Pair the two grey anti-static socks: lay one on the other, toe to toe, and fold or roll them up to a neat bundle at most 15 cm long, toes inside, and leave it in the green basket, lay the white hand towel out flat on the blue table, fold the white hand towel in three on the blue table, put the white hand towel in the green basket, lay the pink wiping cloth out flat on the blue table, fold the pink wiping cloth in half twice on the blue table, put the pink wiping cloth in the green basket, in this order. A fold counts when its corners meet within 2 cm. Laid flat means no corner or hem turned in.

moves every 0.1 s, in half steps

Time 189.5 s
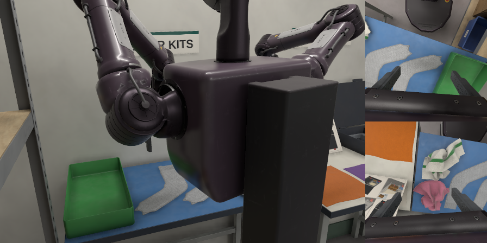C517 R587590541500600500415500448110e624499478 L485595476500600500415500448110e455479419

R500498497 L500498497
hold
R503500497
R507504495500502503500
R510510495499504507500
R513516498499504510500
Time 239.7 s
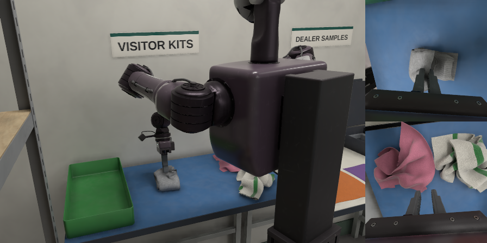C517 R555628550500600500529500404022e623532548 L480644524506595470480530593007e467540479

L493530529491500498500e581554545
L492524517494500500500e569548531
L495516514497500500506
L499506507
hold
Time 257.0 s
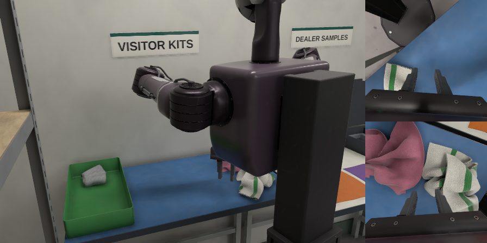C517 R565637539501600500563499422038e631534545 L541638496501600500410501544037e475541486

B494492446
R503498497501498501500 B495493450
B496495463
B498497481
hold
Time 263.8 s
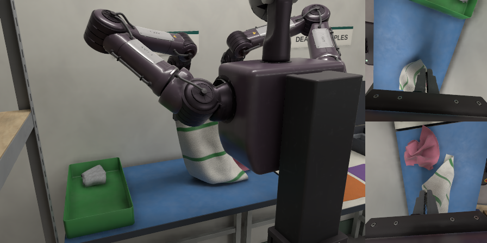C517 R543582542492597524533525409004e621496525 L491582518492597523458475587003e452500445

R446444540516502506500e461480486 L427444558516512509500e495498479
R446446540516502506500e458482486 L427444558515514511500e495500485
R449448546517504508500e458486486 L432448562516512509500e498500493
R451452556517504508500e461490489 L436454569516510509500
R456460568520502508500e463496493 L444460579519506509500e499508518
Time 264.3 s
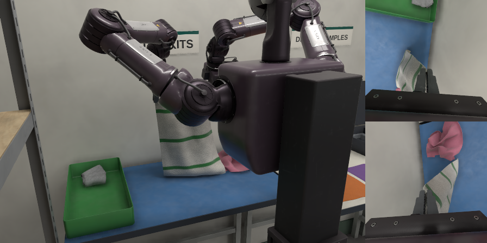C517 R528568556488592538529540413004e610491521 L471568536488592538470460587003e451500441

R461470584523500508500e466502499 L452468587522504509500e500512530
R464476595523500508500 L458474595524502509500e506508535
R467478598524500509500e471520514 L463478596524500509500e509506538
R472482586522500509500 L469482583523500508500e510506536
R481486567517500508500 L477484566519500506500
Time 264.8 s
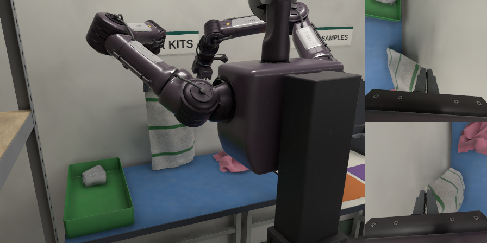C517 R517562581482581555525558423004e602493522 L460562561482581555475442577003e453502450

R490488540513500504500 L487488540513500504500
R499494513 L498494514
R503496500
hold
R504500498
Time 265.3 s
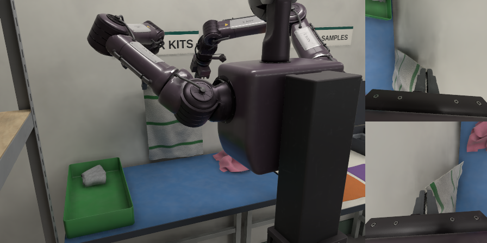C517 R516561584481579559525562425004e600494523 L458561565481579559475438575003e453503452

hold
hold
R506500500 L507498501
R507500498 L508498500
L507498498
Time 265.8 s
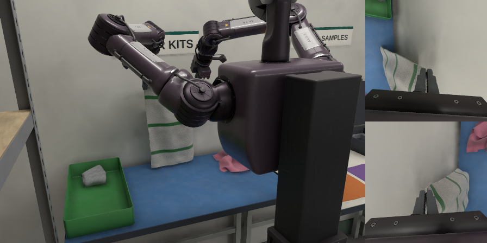C517 R517561584481579558525561425004e601494523 L459561565481579558475439575003e453502452

hold
R504498498
hold
hold
hold
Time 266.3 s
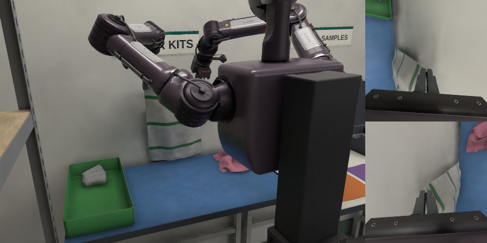C517 R517561584481579558525561425004e601494523 L459561565481579558475439575003e453502452

hold
hold
hold
hold
hold
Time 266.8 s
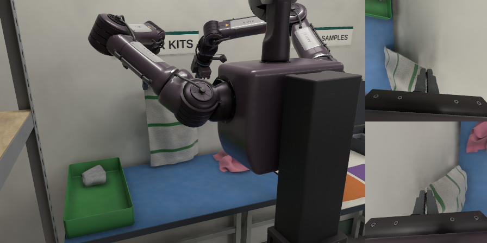C517 R517561584481579558525561425004e601494523 L459561565481579558475439575003e453502452

hold
hold
hold
hold
hold
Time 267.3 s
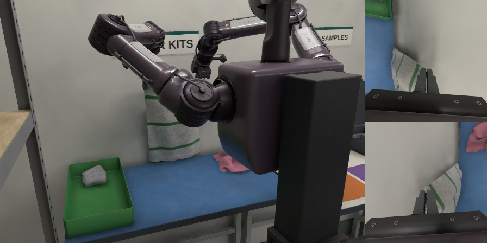C517 R517561584481579558525561425004e601494523 L459561565481579558475439575003e453502452

hold
hold
hold
hold
hold
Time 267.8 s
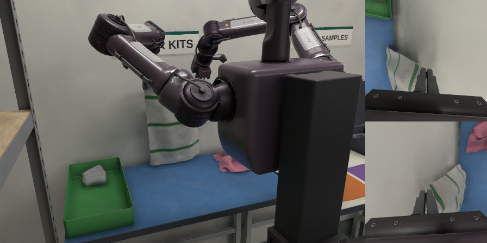C517 R517561584481579558525561425004e601494523 L459561565481579558475439575003e453502452

hold
hold
hold
hold
hold
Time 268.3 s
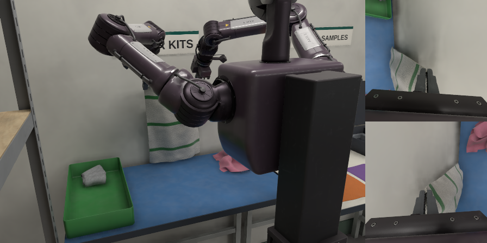C517 R517561584481579558525561425004e601494523 L459561565481579558475439575003e453502452

hold
hold
hold
hold
hold
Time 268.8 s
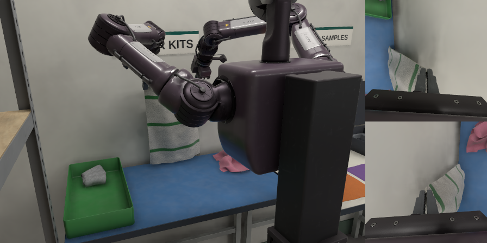C517 R517561584481579558525561425004e601494523 L459561565481579558475439575003e453502452

hold
hold
hold
hold
hold
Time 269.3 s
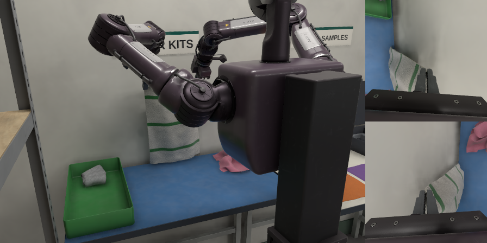C517 R517561584481579558525561425004e601494523 L459561565481579558475439575003e453502452

hold
hold
hold
hold
hold
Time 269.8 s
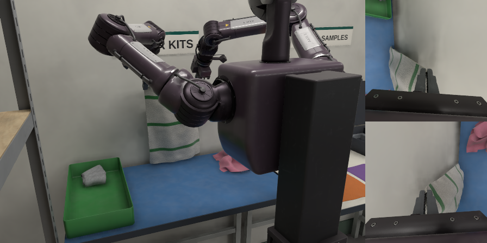C517 R517561584481579558525561425004e601494523 L459561565481579558475439575003e453502452

hold
hold
hold
hold
R509512478 L509512478
R515526457 L515526457
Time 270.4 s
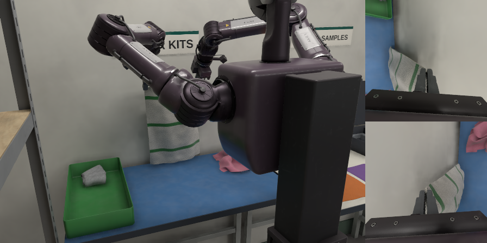C517 R517563583481579558525561425004e602494523 L459563564481579558475439575003e452503451

R523540437500500500500 L523540437500500500500
R527552424497500500500e516502506 L528552425497500500500
R529564421496500499500e509506508 L529564421494500497500e469534471
R528570422491500498500e502512510 L528570420491500498500e469540474
R528576422490500496500e496516513 L525574423491500498500e476534475
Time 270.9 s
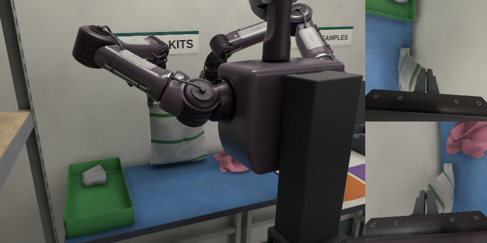C517 R524578563482581556525559423004e606495525 L466578544482581556475441577003e444511441

R528576422490500496500e491518513 L527576424491500498500
R529574421491500498500e485520513 L529574421490500496500
R529572421491500498500e479520514 L529572421490500496500e480544484
R528574420490500496500e474522514 L528572420491500498500e480548484
R527574421490500496500e467526513 L527574421490500499500e484540485
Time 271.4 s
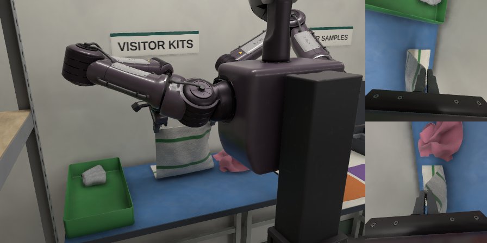C517 R531599541484586549527551418004e601500528 L473599522484586549473449582003e438521434

R527574424489500498500e464530513 L527576424489500498500e487546488
R528578422487500496500e461536513 L527578424487500496500
R527580424486500495500e458542513 L528578425486500495500e490544490
R527580427483500495500e460548514 L527578427484500494500e493548493
R527582427483500495500e462552514 L527582427483500495500e488552495
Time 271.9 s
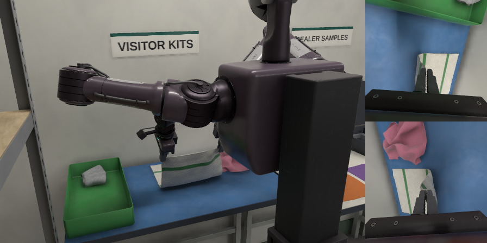C517 R538622520488592538529539413004e589511531 L480621501488592538471460587003e435534430

R525582428483500495500e461558513 L525582428481500494500e494548497
R525582428481500494500e464562510 L525582428481500494500e496546496
R525582428481500494500e468564508 L525580428483500495500e498544493
R526578431483500495500e468566506 L524576430483500495500e498544496
R524570435486500495500 L524570435486500495500e501538493
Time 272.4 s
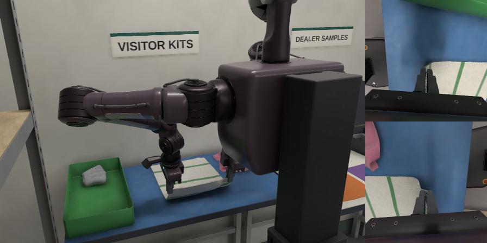C517 R544645501493597522530523407004e578528533 L487644482493597522469477592003e434547429

R522558444490500496500 L521558445490500496500e501532487
R517544453494500500500 L517544453e503526479
R513530466e493546502 L513530466499500499500e502516480
R510520477497500500510e506548508 L509520476499500499510e502510486
R507510490499500499509e507528507 L505510488e501504493
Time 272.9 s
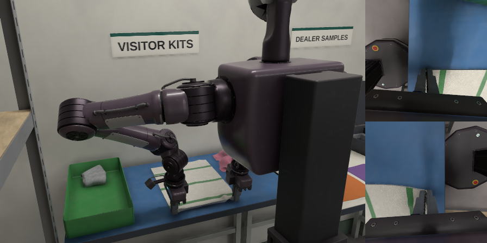C517 R548656489494598517530518406004e573542532 L490656470495598517469483593003e435553425

L503502497e501500499
R503504497 Le501502501
hold
hold
R501500499500500500521 L503498500501500501521
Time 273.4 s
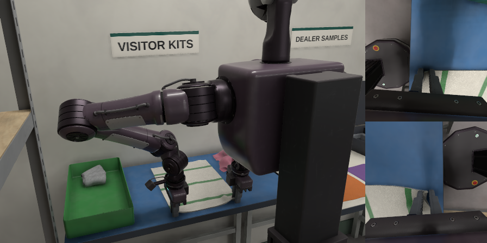C517 R548657489495598517531517406013e573544532 L490657470495599516469483593013e435554424

R503498497 L503496497
R503496494 L507496490
R505492488 L507492487499500499500
R508486483497500500524 L508486483496500499503
R508472486491500498500 L508472486491502498500
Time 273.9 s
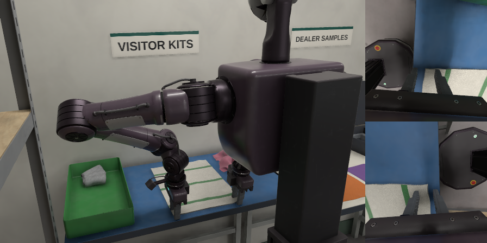C517 R549655487495599516531517406037e573543532 L491655467495599515469484594037e435553423

R507458490486500495500 L505460491487502496500
R504452498483500495500 L503454497483500495500
R503456503483500495500 L499454501483498495500
R501472501489500498500 L499472501489500498500
L501490499
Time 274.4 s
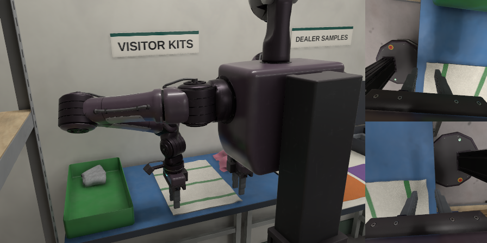C517 R550644486499600502531502405037e584536537 L491644467500600503469497595037e434549427

hold
hold
hold
hold
R505518507500500500494 L505518507500500500494
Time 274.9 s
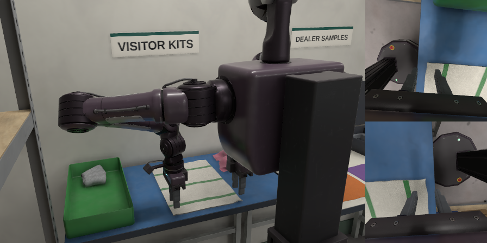C517 R550644486499600502531502405037e584536537 L491644467500600502469498595037e434549427

R505538513e499518501 L505536513
R503548514 L506548517
R505550513 L508552515
R505542510 L506540508
R503526503501502501494 L503524503501500501494
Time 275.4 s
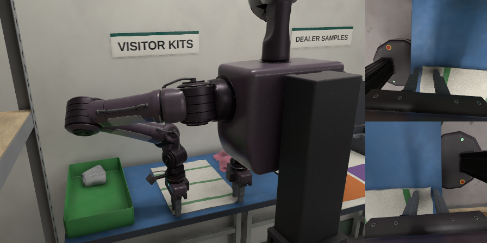C517 R550657490500600502531502405031e584543538 L492656471500600502469498595031e435554435

R501512501 L501512501
R501510501499500499493 L501508501499500499494
R502510504 L500508506
R502510504497500500494 L500508506497500500493
R500510506 L499508507
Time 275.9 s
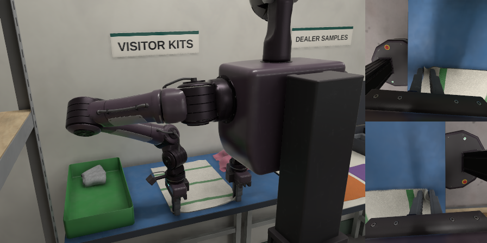C517 R550657491499600503531503405013e584543538 L492657472499600503469497595014e435555436

R502510504499500499495 L497508506499500499494
R502510507 L498508509
R502510507499500499497 L497508506499500501497
R500510508 L496508507
R499510510 L498508509
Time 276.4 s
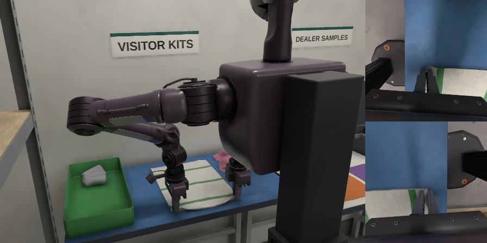C517 R549657492499600503531503405007e585543538 L492657473499600502470497595003e436555437

hold
hold
hold
hold
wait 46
R502506504 L499504501
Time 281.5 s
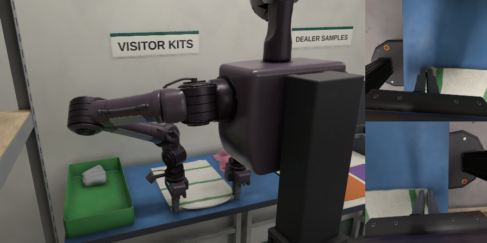C517 R549657492499600502531502405006e585543538 L492657474499600502470498595003e436555437

R502502504 L499500501
R503494503 L500494500
R504488501 L501486499500498500490
R503490497 L503488497
R503494497 L503494497
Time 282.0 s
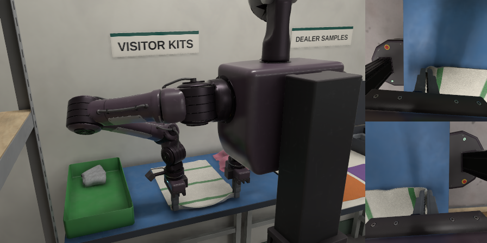C517 R549655493499600502531502405004e586542539 L491655474499600502469498595003e435554436

Re494494497
hold
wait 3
R501500499
hold
hold
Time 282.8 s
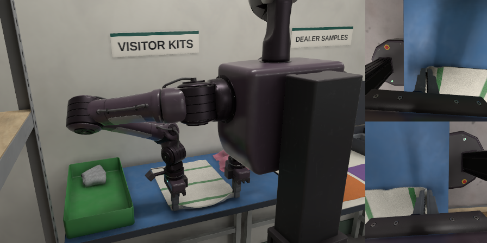C517 R549655493499600502531503405004e585541538 L491655474499600502469498595003e435554436

R496490510496500499500 L498490511496500499500
R494478524491500498500 L495478526491502498500e501484528
R492462539489500498500 L490462540490502496500e504474534
R489450550489500498500 L486450550489500498500
R485440557490500496500 L485438557487500496500
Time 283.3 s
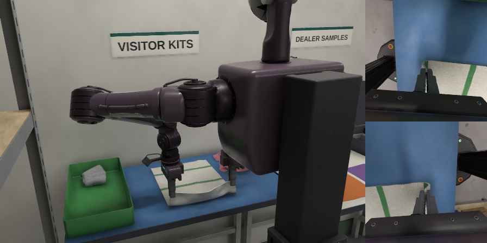C517 R546645503502600494531493405004e594534540 L488645484502600494470506595003e436549443

R483436560488500495500 L485434560487500496500
R483438563487500496500e530458497 L483438563487500496500e519432559
R481446564487500496500 L481446564487500496500e528416564
R483468563487502496500 L483466566487500496500e531448561
R484494559487502496500 L485494560487500496500e534478564
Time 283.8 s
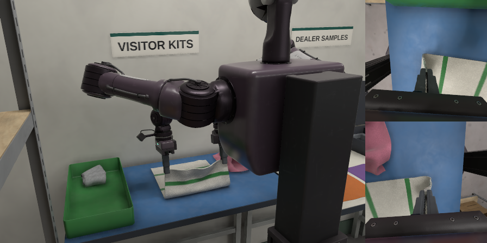C517 R541632521506598481529480406004e601525540 L483632502506598481470520593003e442534457

R487520556487500496500 L484520556487502496500e538492571
R488538549488500495500 L485536549489502498500e541510571
R489538539491500498500 L489538539491500498500e533518555
R493528526493500499500 L493530526494500497500
R499514513 L498514511
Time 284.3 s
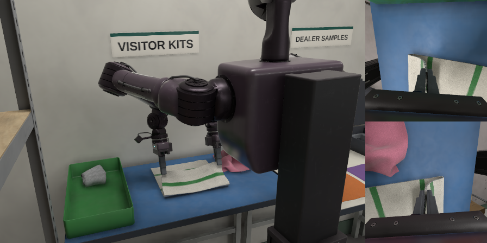C517 R537641532509595472529470409004e594531540 L479641514509596472472529591002e450536472

R501504501 L501502501499500501500
hold
hold
hold
hold
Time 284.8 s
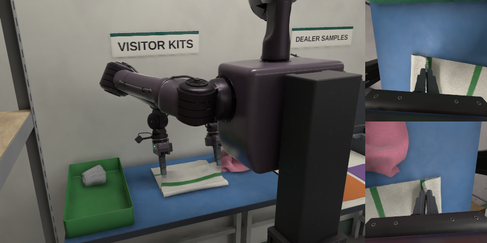C517 R537641532509596472529471409004e594531540 L479641514509596472471529591002e451536473

L500498497
hold
L500498497
hold
hold
hold
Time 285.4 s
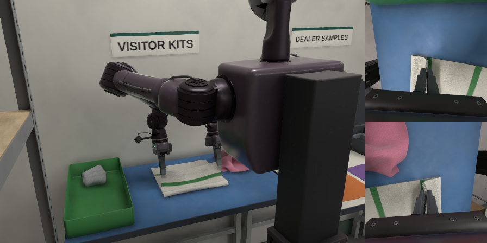C517 R537641532509596472529471409004e594531540 L479641514509596472471529591002e451536473

R500512508499500499500 L500512506499500499500
R498524517496500499500 L498524517496500499500
R494536524493500499500 L494536527493500499500
R493542529494500497500 L493542531494500497500
R494540527e472548495 L494540527
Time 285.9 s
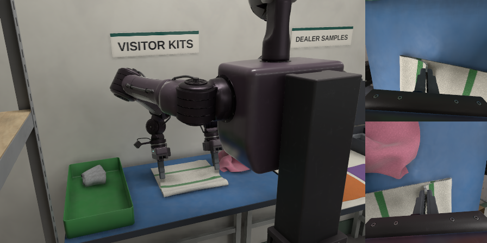C517 R535650538511594468528466410004e588538539 L477650520511594468472534590002e457542480

R495534523500502500500e483550495 L495534520499500501500
R498528514e486542495 L496526513
R499518510500500500509e484532494 L499518510500500500510
R502510504 L500510503
L500502500
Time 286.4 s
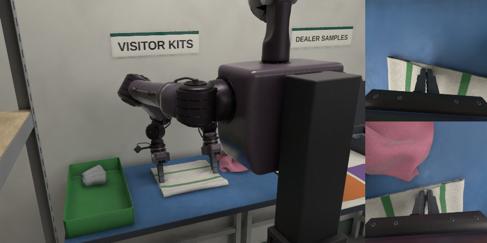C517 R534655542511594467527465410012e585547538 L476655524510594467472534590002e462547484

R501498499501500501500
hold
hold
R501500499500500500522 L501500499500502500522
R501498501 L500496500
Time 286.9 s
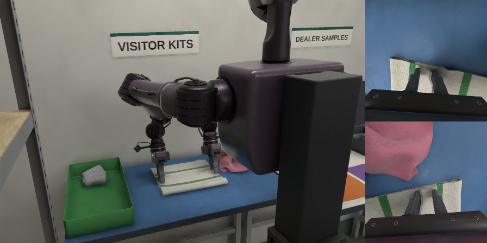C517 R534654542510594468528466410033e585547538 L476654524510594467473534590033e462547485

R502498504 L500496503500500500500
R499496510 L499496510
R498488514501500501500 L498488514501500501500
R498478514509500502500 L495476514509500502500
R498466514516500504503 L496466513516500504503
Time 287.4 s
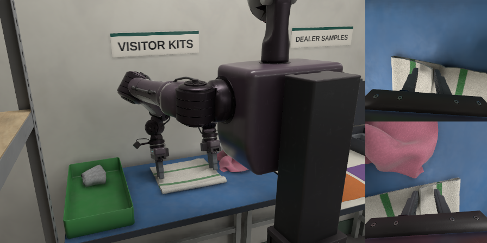C517 R533651546509595472528470409034e586545539 L475651528509595471472530591034e462545484

R495460520521500506500 L495460517521500506500e475468477
R493460531523500508500 L491460530524500509500e485466484
R485474557520500508500 L484474556522498509500
R481488583519500506500 L475488580517498505500
R475498594514500505500 L471496593514500502500
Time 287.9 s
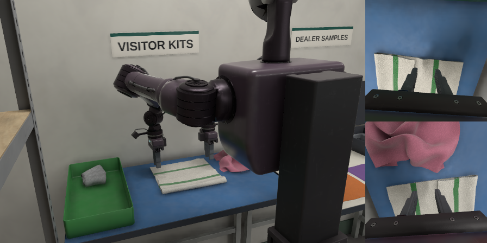C517 R529644561503600491529490405037e588538539 L470644543503599490470510595037e460539482

R474500593513500504500e453532483 L471498590513500504500
R480498574511500502500e458538480 L476498573512500505500e551536539
R488496551509500502500e464538483 L485498552510500504500
R495498526e474524490 L494498524
Re484512494
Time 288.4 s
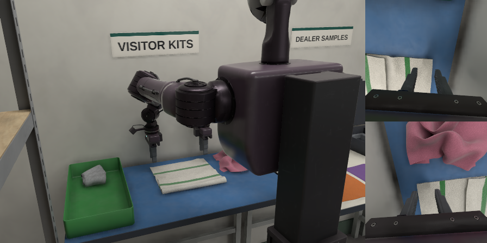C517 R524645577501600497529497404037e579545536 L464645559501600498470502595037e469545490

hold
R503498497501500501500
R504500496
hold
hold
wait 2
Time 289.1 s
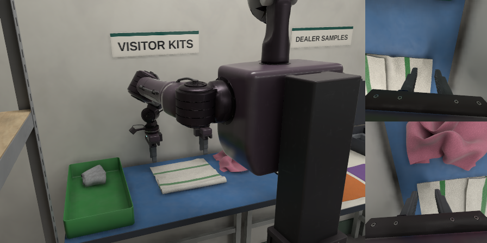C517 R524644577501600498530498405037e580545536 L464644559501600498470502595037e469545490

L503498494
R504496496 L503496494
L503496494
hold
hold
hold
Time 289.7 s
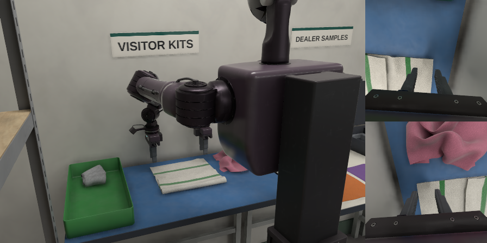C517 R524644577501600498530498405037e580544536 L465644558501600498470502595037e469545489

R500518500501498501504 L501516496500498500504
R494536503503496500500 L500536497
R490548505503496500500e464558475 L500550497500496500500
R490550505503496500500 L501550499501496501500
R497542500 L500540497
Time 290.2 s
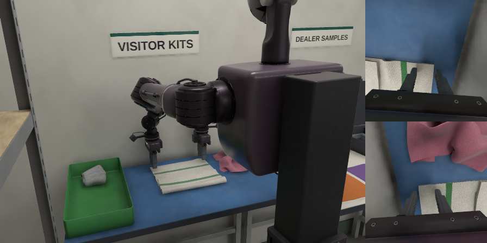C517 R522654579501600499532499405041e574554532 L464654558501600498467502595041e472552491

R500524497501498501494 L501524496501498501494
R505510494 L504510493
R508508491501500501488 L505508488500500500488
R507508490 L504508490
R507508490500500500483 L502506491500500500492
